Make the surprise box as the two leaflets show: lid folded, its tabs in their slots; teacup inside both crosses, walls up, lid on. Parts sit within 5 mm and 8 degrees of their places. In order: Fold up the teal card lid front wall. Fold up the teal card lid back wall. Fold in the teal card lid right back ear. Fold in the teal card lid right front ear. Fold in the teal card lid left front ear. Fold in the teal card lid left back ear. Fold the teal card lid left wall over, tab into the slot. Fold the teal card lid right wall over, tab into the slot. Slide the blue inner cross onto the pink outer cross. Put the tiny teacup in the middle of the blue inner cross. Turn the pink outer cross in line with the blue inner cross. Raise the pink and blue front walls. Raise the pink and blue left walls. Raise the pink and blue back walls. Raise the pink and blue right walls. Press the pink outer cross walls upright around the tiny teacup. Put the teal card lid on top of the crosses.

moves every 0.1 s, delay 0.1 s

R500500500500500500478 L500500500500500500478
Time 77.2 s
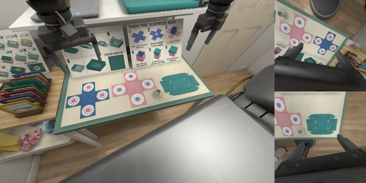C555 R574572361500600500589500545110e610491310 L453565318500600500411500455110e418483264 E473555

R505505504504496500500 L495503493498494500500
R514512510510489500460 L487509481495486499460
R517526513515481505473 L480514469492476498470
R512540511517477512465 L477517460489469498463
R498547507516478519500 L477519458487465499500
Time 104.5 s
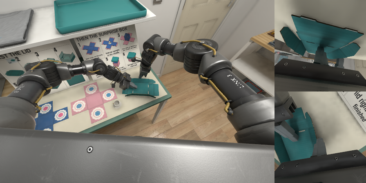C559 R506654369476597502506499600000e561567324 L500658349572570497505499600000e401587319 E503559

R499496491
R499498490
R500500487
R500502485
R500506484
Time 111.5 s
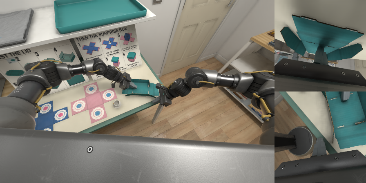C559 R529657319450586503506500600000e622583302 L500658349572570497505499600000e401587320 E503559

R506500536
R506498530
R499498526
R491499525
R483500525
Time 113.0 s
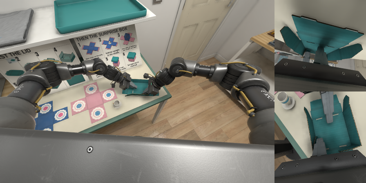C559 R513657337450586503506500600000e604583313 L500658349572570497505499600000e401587320 E503559

R501501503
R506500510
R513499518
R521499516e511490498
R526500507
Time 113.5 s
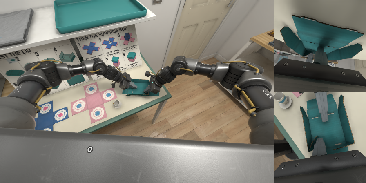C559 R518657342450586503506500600000e606581313 L500658349572570496505499600000e401587319 E503559

R527501495
R523499488
R503486495500500505500
R482475508500500511500
R464484519500500514500
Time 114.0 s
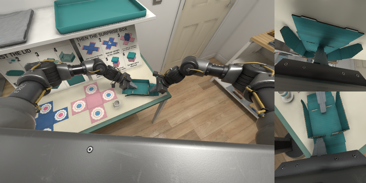C559 R523652341444583504506500600000e613580309 L500658349572570497505499600000e401587320 E503559

R458502523501500515500 L498507499
R467517517501500513500 L498502499
R483523510501500509500 L498493500
R495521504 L500478501
R499516500500500502500 L500465498
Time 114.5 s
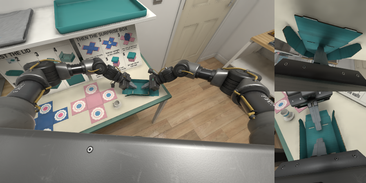C559 R510658347430571504506500600000e606589308 L499655349571571496505500600000e400585319 E503559

R500509499 L491470483500500504500
L481483468500500508500
R501509499 L475497460500501510500e479486494
L475507457501501511500
L475517456500501511500
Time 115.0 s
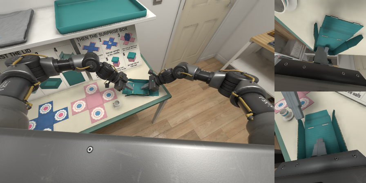C559 R510658348428570504506500600000e607591308 L491647334561579497505500600000e391578318 E503559

L477521461500501510500
L481524472500501508500
L489523484500500506500
L495514494500500504500
L499505499
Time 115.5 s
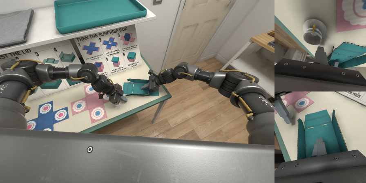C559 R510658348428569504506500600000e607591308 L483657321550586497506500600000e389581315 E503559

hold
hold
L500501501
hold
hold
L501502502
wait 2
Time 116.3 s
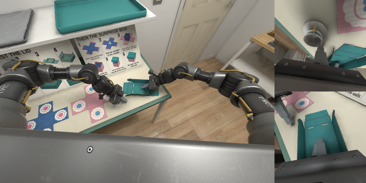C559 R510658348428569504506500600000e606591308 L483658321550587497506500600000e389582315 E503559

L500500501
hold
L500500504
L500501518
L500502533
L498501536e508491508
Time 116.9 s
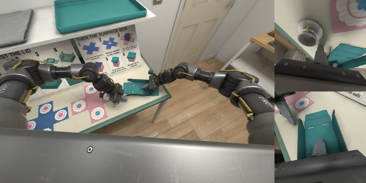C559 R510658348428569505506500600000e607591308 L483658328550587497506500600000e391581317 E503559

L498500531
L504499526
L512499523
L519499522
L523499521
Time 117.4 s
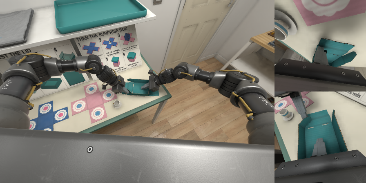C559 R510658348428570505506500600000e607591308 L487657341550586497506500600000e398578321 E503559

L525500516
L525500510
L523501499
L521501491
L515502485
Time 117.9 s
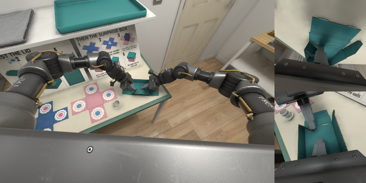C559 R510658348428569504506500600000e606591308 L498657343550587497506500600000e408580325 E503559

L510502484
L504502490
hold
hold
L499501502
